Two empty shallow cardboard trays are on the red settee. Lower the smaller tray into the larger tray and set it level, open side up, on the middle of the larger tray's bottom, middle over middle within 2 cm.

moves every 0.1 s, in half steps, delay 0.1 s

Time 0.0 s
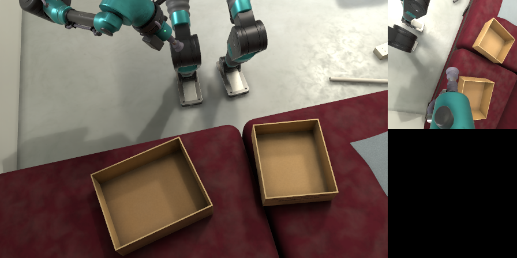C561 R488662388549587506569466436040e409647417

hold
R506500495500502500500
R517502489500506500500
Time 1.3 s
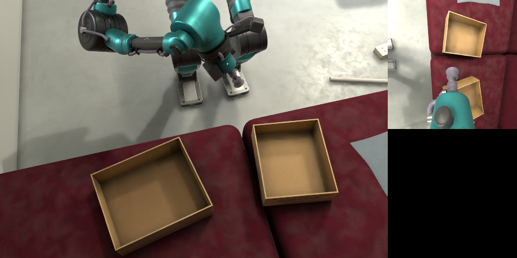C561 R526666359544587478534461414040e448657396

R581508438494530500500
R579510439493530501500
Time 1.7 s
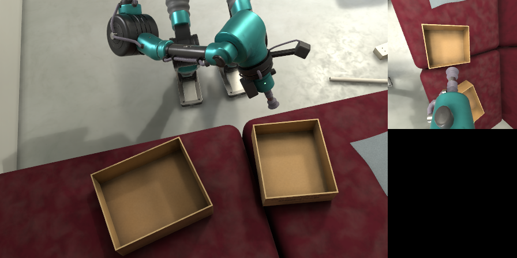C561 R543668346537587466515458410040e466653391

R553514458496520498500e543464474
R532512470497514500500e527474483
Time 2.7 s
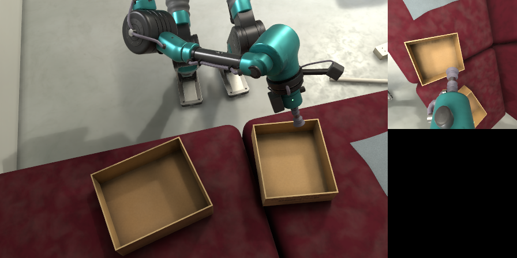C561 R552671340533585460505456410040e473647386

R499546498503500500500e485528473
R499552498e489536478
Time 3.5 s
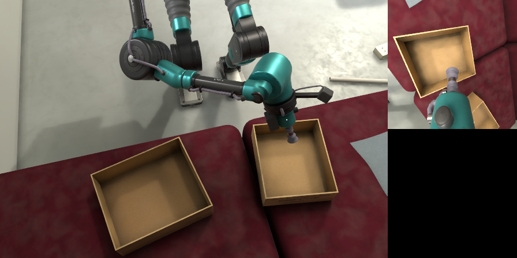C561 R552692340533586461505457410040e469663377

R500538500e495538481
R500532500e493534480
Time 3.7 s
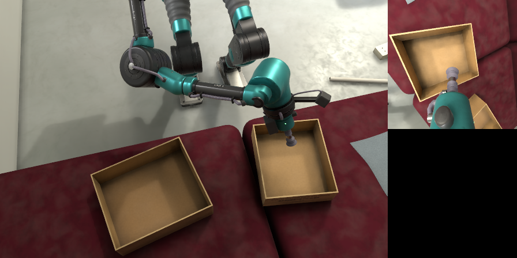C561 R552696340533586461505457410040e469668374

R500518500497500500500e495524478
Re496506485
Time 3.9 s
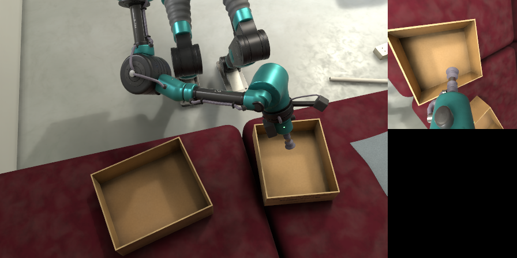C561 R552699340533586461505457410040e468670372

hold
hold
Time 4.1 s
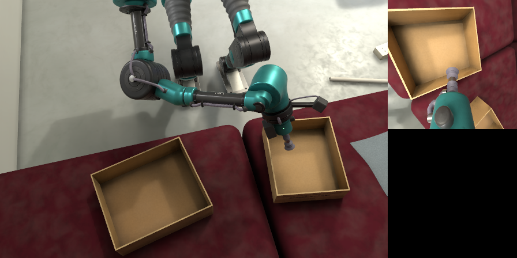C561 R552699339533585460505456411040e468670371

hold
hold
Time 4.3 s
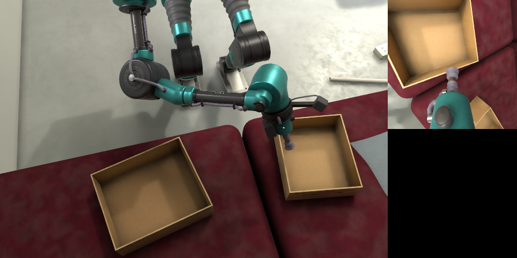C561 R551699339533585460505456410040e468670371

R511504504507500505500
R521510509513500510500
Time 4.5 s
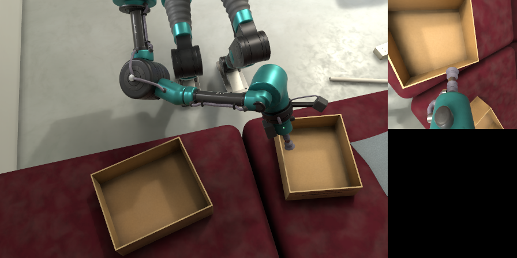C561 R552699340533586460505457410040e469670371

R532518513517500514500
R538524515523500518500
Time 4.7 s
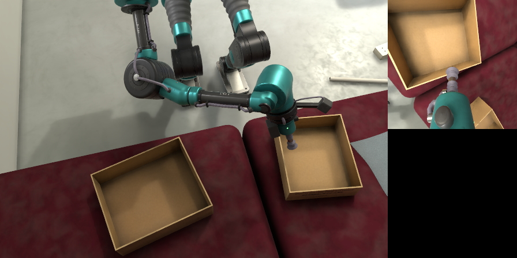C561 R555701341529589466507462408040e475669372

R537532516525500521500
R529540512526500522500
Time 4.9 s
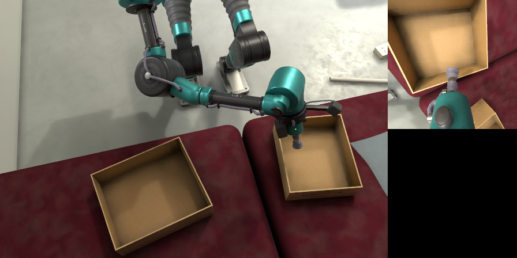C561 R560705343520595476510474404040e483667373

R519546507525500521500
R512550505525500521460
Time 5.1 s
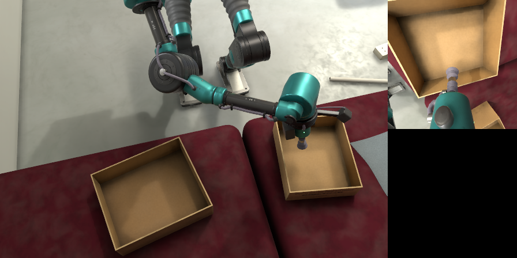C561 R562708344514598484512482402040e491666374

R507554502523500518500
R501552502518500516500
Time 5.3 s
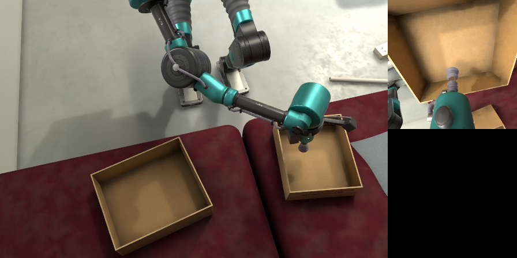C561 R563714344506600493513493401040e498664377

R498542501511500509500
R500530500
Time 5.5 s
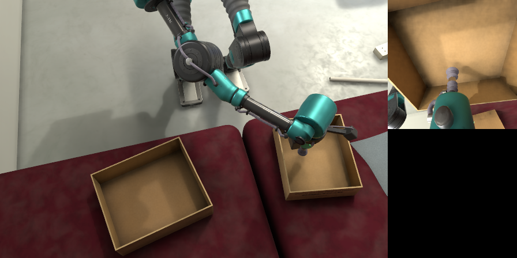C561 R563719344501600500513499401000e503662379

R499524498500500500500
R500518500
